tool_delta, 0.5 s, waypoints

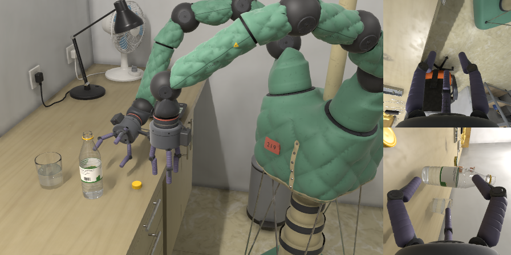R -243 672 1163, -34 25 -91, 39 -84 -38, 102. L -54 610 960, 0 100 0, 72 0 69, 52. Camera 773, 1 44 90, 100 -2 0

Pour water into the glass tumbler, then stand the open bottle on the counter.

done
